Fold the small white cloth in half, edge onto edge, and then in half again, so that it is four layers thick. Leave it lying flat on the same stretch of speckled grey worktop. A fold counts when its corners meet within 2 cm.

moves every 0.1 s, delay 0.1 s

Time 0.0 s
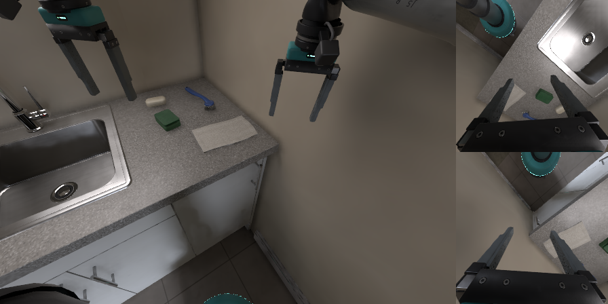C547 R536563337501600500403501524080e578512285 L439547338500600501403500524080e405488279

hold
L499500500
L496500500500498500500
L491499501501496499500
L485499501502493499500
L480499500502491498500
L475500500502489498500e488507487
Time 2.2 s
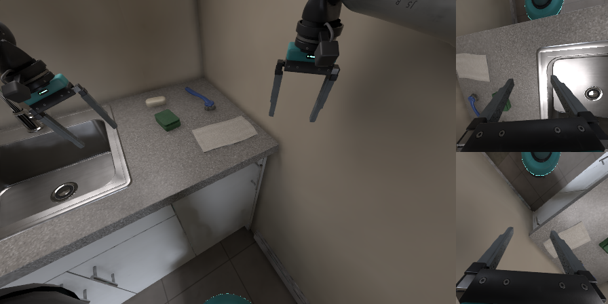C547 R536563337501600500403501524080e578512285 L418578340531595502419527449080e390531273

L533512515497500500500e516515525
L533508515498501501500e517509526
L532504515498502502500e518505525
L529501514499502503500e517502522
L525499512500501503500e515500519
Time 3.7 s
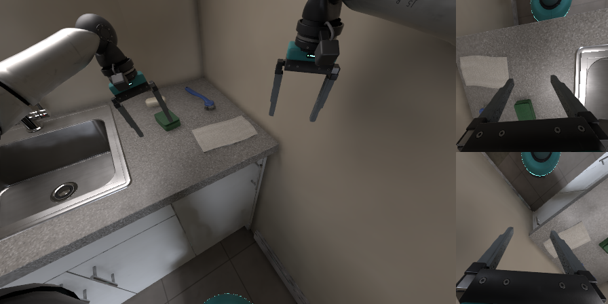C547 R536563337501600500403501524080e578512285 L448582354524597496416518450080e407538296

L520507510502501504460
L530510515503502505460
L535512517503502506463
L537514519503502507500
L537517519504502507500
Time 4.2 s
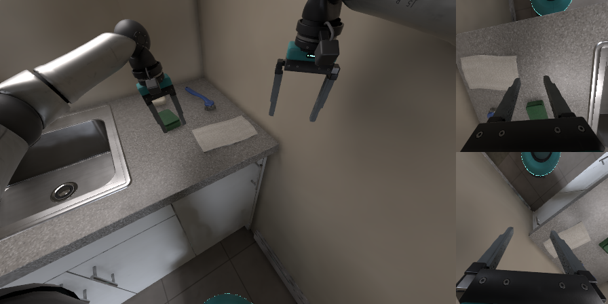C547 R536562337501600500403501524080e578512285 L462587361516599499413513453045e416540303

L533522516504502506500
L526528513503502505500
L516531508502501503500
L507529503
L501522500
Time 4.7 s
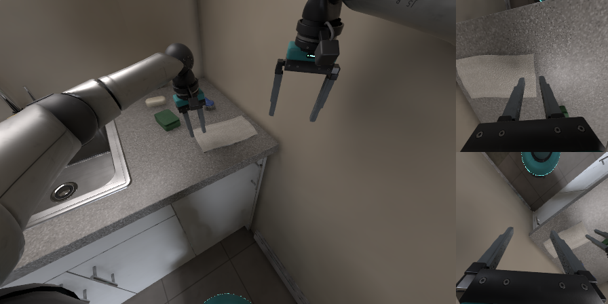C547 R536563337501600500403501524080e578512285 L475600368506600503411507456031e432544310

L499515500500500500500
L500508500
hold
hold
hold
L498500507
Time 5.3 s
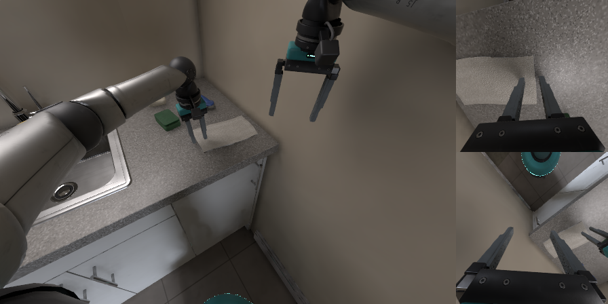C547 R536563337501600500403501524080e578512285 L475606368507600503411507456031e433548310

L497500513500500501500
L499500510
L500500503
hold
hold
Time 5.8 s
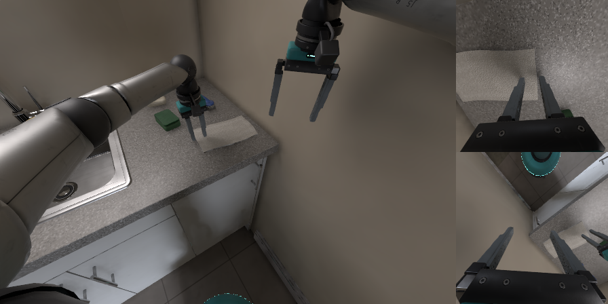C547 R536563337501600500403501524080e578512285 L475606371506600503411506456031e437547311

hold
L501503501
L501505501500500499500
L501506501
L500505500
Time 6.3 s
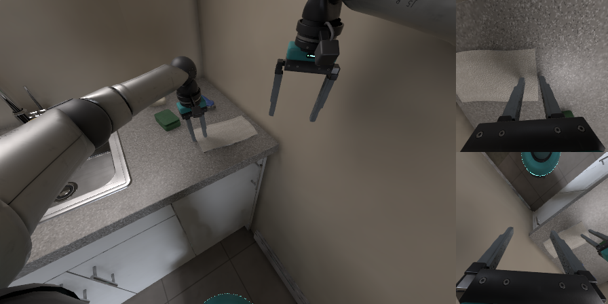C547 R536563337501600500403501524080e578512285 L475607372506600503411507456031e437547311

L500506500
L500506500
L500506500
L500506500
L500507499
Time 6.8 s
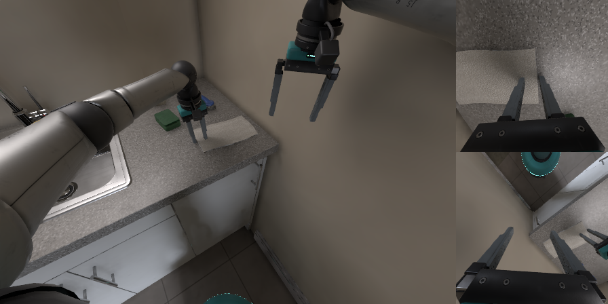C547 R536562337501600500403501524080e578512285 L475609372507600503411508456030e438548311

L500500500
hold
hold
hold
hold
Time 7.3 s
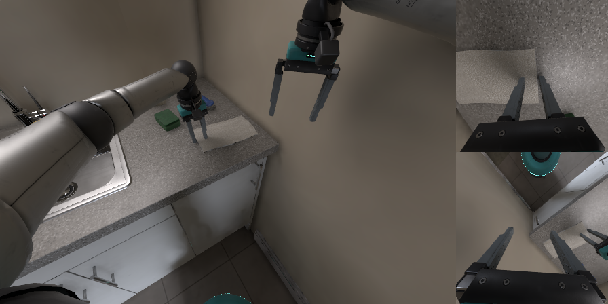C547 R536563337501600500403501524080e578512285 L475609372507600503411507456031e438548311

hold
L500501500500500500490
L500501500500500500490
L500502499500500500490
L499502499500500500490
L499502500500500501492
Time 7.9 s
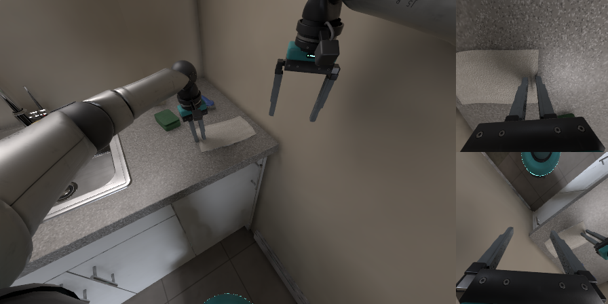C547 R536563337501600500403500524080e578512285 L475609372507600504411508456015e437548311

L499502500500500501494
hold
hold
L498503500499500500500
hold
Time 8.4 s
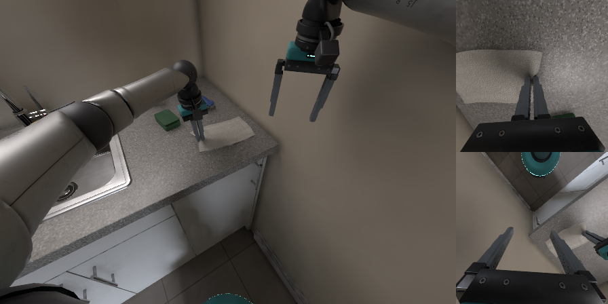C547 R536563337501600500403500524080e578512285 L475609372507600504411508456005e437548311

L498504500499500501490
L498504499500500501500
hold
L498503500
L497502500
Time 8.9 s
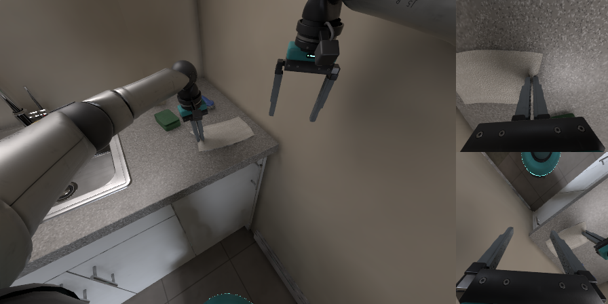C547 R536563337501600500403500524080e578512285 L475609372507600504410508456004e437548311

L494499497499499501500
L489496492499498502500
L484496484498495504500
L481497478496493505500
L480499476496492506500
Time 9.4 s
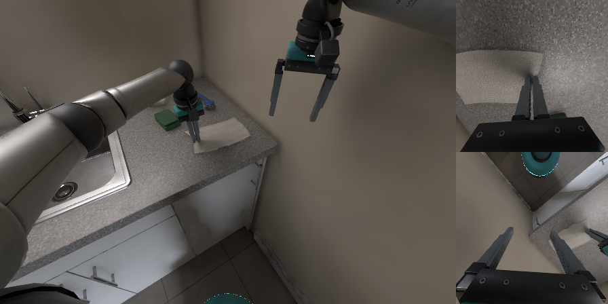C547 R536563337501600500403500524080e578512285 L471608368503600503412504453004e433548309

L479500476496492505500
L479500476497493504500
L478499476497495503500
L478499476498495502500
L479500477499495501500
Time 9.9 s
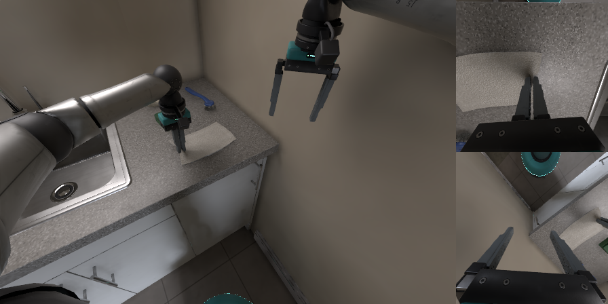C547 R536563337500600500403500524080e578512285 L458607354495600497419494441004e418549302

L479500477499496501500
L480500478499496500500
L482500481500497500500
L486500485500498500500e484492488
L490499489499498500500
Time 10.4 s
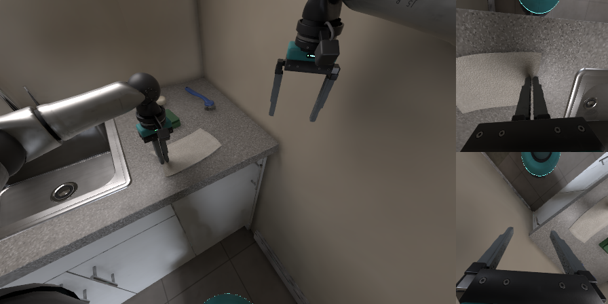C547 R536563337500600500403500524080e578512285 L449608343495600496423493436004e408547294

L493499493499498500500
L497500496
hold
hold
L500499501
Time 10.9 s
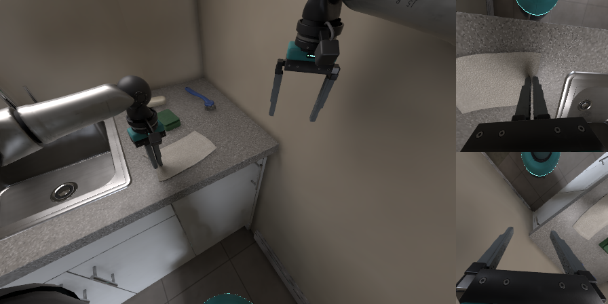C547 R536563337501600500403501524080e578512285 L446607340495600495424493435004e404545291

L502492502499500501500
L506483505498500503500
L511477511498500503500
L516475515497500503500
L520478518497500503500
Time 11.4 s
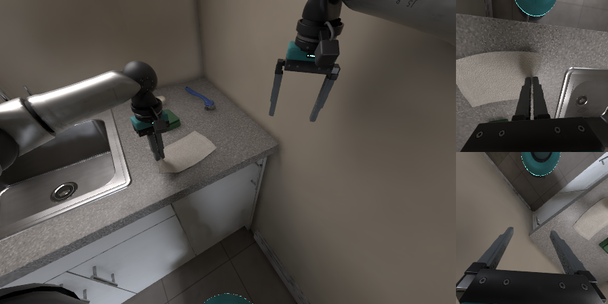C547 R536562337501600500403501524080e578512285 L449600343492599493425489435004e408544295

L524482521497500503500e532492526
L525488523497500503500e534488525
L526493524498500503500e537487524
L526499524498500503500e539489520
L526504524498500503500e543493517
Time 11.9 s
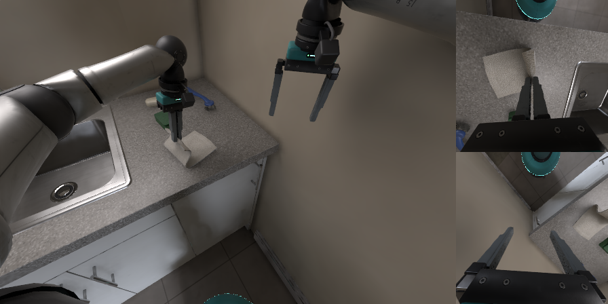C547 R536562337501600500403501524080e578512285 L462592355487598487425481436004e426540309

L525512523498500503500e548497515
L522519520498500504500
L515521515498500503500
L509521509498500503500
L504518504
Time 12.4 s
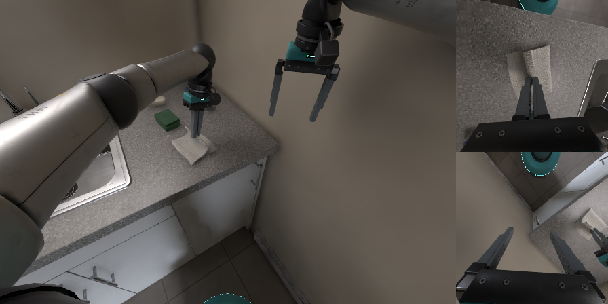C547 R536563337501600500403501524080e578512285 L473600365482597482427474437004e451539316

L502513502
L500507501500501501500
hold
hold
hold
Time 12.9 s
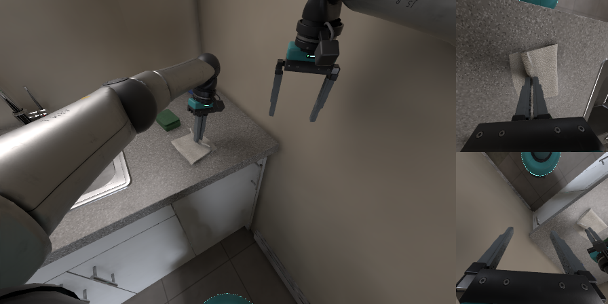C547 R536563337501600500403501524080e578512285 L474605366480596482427472438004e459540315

hold
L500500499500500500539
hold
hold
L500500500
hold
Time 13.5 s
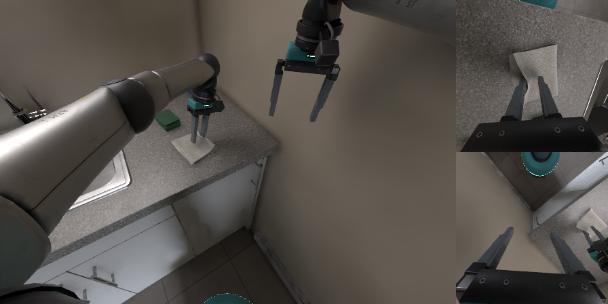C547 R536563337501600500403501524080e578512285 L474605365480596482427473438029e458541315

hold
L501499501500500499500
L506498506502499497500
L512494512504499495500
L517485516507500492500
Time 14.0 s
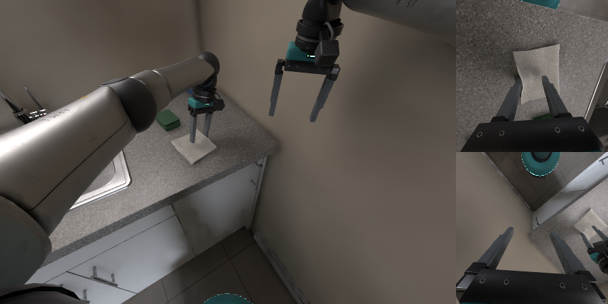C547 R536563337501600500403501524080e578512285 L476604367482597483426476437043e459540315

L517478518509502489500
L506478513507512489500
L494482505503523491500
L487489501500529493500
L485494499499532494500
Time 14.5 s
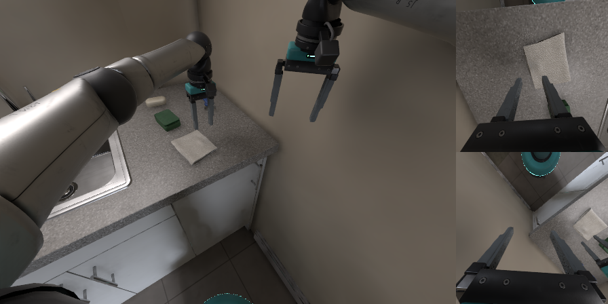C547 R536563337501600500403500524080e578512285 L478594373497600495411495454043e451537316

L485497499499532494500
L484498499499532494500
L485499498499533494500
L485500498500533495500
L485501499500532495500e489497497
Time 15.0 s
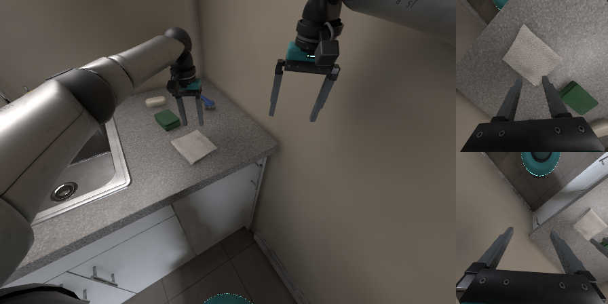C547 R536563337500600500403500524080e578512285 L470593372504600493401505513043e442537315

L485503499500532494500
L484505499501532494500
L485509498501531494500
L489516499501524496500
L493522499501515497500
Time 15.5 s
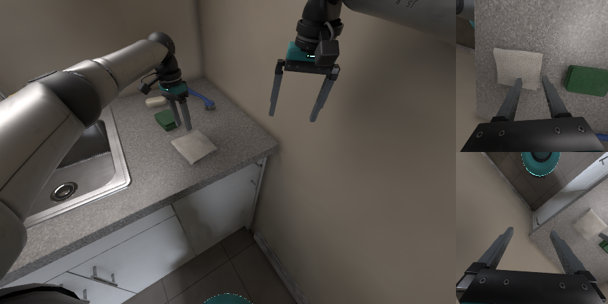C547 R536563337501600500403501524080e578512285 L462596372509599490425514565043e437537313

L497520500
L499515500
L501508500
hold
L500500500
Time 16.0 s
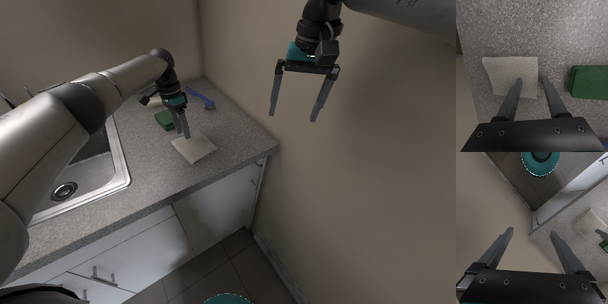C547 R536563337501600500403501524080e578512285 L461604372510599490431514571043e437541313

hold
L500500500500501500500
L501501501500503500500
L503502502500505500500
L504503503500506501500
L503503503500505501500
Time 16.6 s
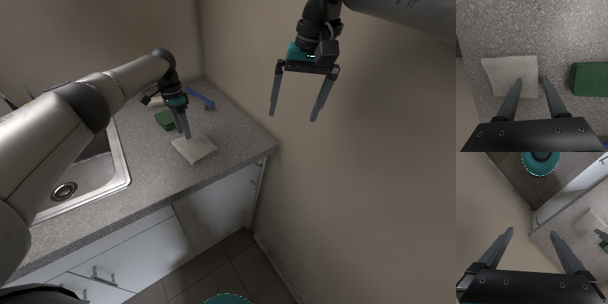C547 R536563337501600500403501524080e578512285 L462604372510599489435514574043e439541313

L502504502
L500505500
L500506500
L500506500
L501506500
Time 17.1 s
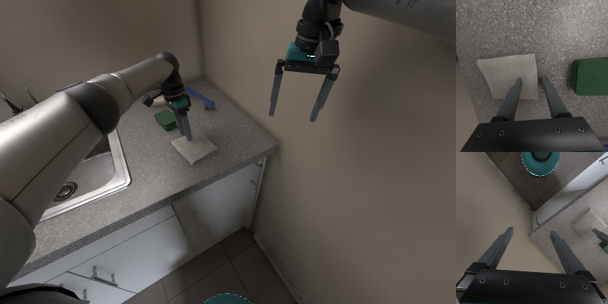C547 R536563337501600500403501524080e578512285 L463607373508599489437514576043e442541314

L500506500
L500506500
L500506500
L500508500
L500500500
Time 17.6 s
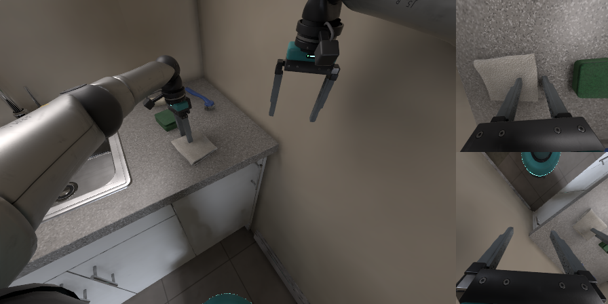C547 R536563337501600500403500524080e578512285 L463609373508599490437513576042e443542314

hold
hold
hold
hold
hold
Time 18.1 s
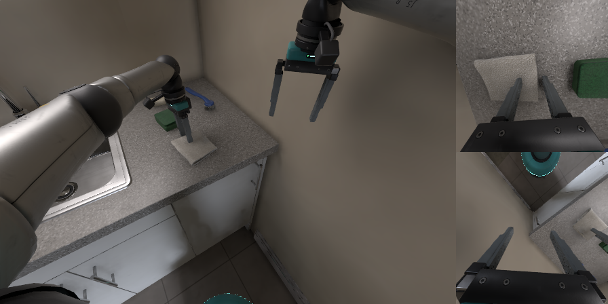C547 R536563337501600500403501524080e578512285 L463609373508599489437514576043e443542314

L500501500500500500460
L500502500500500500460
L500502500500500500460
L500502500500500500490
L500502500500500500490
L500502500500500500490
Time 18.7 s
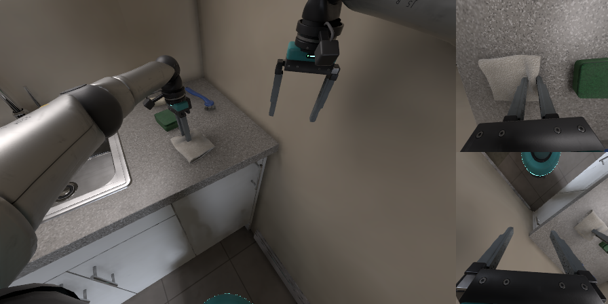C547 R536563337501600500403500524080e578512285 L463609373509599489437514576022e443542314

L499501500500500500491
L499502500500500500493
L499503500500500501495
hold
L499503501
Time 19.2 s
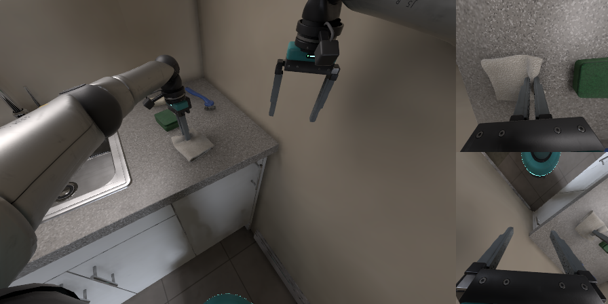C547 R536563337501600500403500524080e578512285 L463608373509599489437514576007e443542314

hold
hold
L500497500504500502500
L501490499507500505500
L502482496509500507500
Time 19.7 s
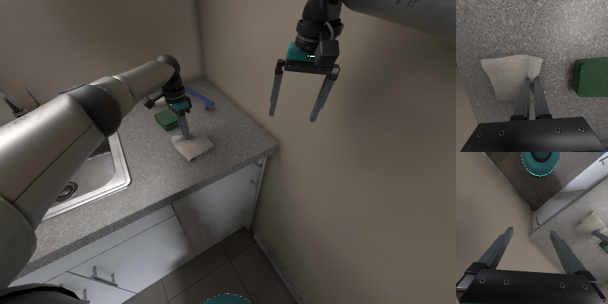C547 R536563337500600500403500524080e578512285 L463608373508599491437512577007e441542313

L505477494510500509500
L508478491511500510500
L510482488512500510500
L512487486512500510500
L513493485512500510500
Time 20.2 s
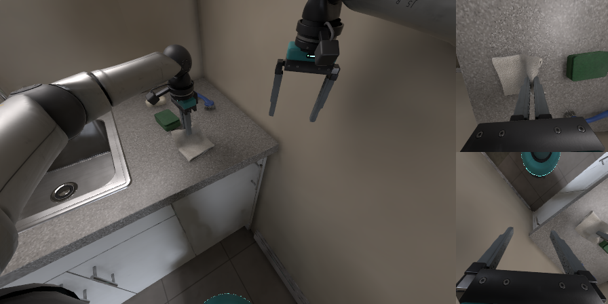C547 R536563337501600500403500524080e578512285 L467597368490599513437483576007e428540309

L514502485511500509500
L512510486508500507500
L508515490
L504517494501500501500
L502514497
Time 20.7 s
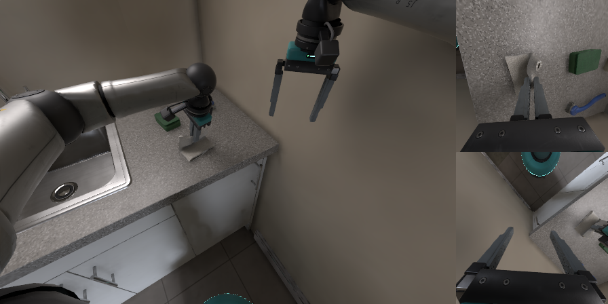C547 R536563337501600500403501524080e578512285 L472599362478594527440466572007e428543309

L502509499
L501505499
hold
hold
hold
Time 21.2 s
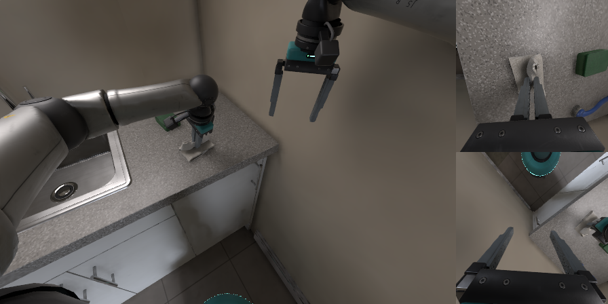C547 R536563337501600500403501524080e578512285 L473604361478594527440466572007e429545309

L502498499
L504496497
L504497497
L502499499500499501500
L500500500
L500500500500500500500
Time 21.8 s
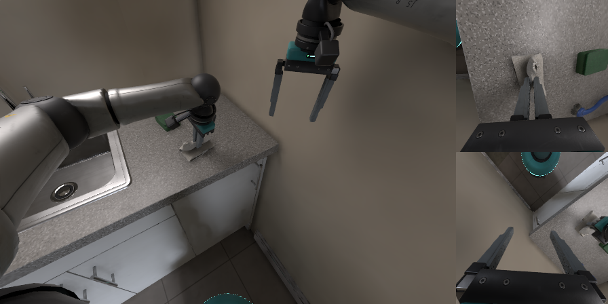C547 R536563337501600500403501524080e578512285 L474603360477594526440465572007e430545309

L499500500500500500523
L499500500500500500500e499495501
Le500496501
hold
hold
